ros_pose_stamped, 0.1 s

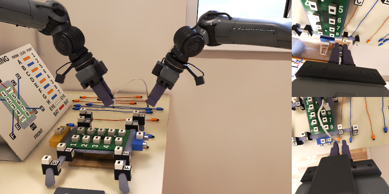R 395 93 162, 0 48 -88, 100 1 0, 13. L 375 224 163, 0 -51 -86, 100 1 0, 13. Base. Camera -399 14 504, 92 11 -38, 12 -99 0
right_pose: {position: {x: 0.3952, y: 0.0934, z: 0.1620}, orientation: {x: -0.681, y: -0.688, z: -0.175, w: 0.177}}
right_gripper: {position: 0.0130}
left_pose: {position: {x: 0.3748, y: 0.2243, z: 0.1629}, orientation: {x: 0.680, y: 0.684, z: -0.186, w: 0.188}}
left_gripper: {position: 0.0129}
base: {forward: 0.0000, left: 0.0000, turn_left: 0.000}

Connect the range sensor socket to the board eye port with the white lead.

right_pose: {position: {x: 0.3958, y: 0.0936, z: 0.1622}, orientation: {x: -0.681, y: -0.688, z: -0.176, w: 0.177}}
right_gripper: {position: 0.0000}
left_pose: {position: {x: 0.3753, y: 0.2244, z: 0.1633}, orientation: {x: 0.680, y: 0.684, z: -0.186, w: 0.188}}
left_gripper: {position: 0.0005}
base: {forward: -0.0467, left: 0.0002, turn_left: 0.001}
